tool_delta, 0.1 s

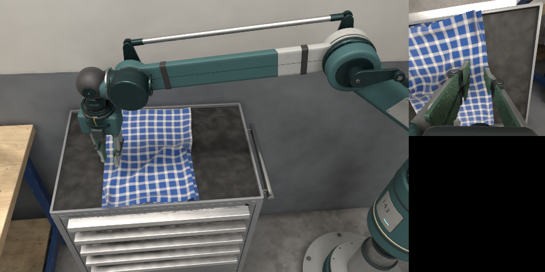R -266 917 727, 0 100 1, -100 0 4, 34. Camera 1014, 3 74 67, 100 -4 0

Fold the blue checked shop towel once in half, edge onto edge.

R518497502501500488500
